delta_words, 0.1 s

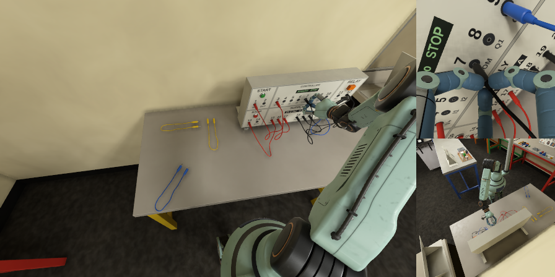R 523 557 622, -12 47 87, 7 88 -47, 8, tips 0 -11 132, 11 6 132, -12 6 132. Base. Head -9 54. Camera 762, 0 81 58, 100 0 0

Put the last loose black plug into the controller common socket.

R down 3 near 2 tipaway 0 close 7t500504501i496498500m505498500 B500500500 E501500
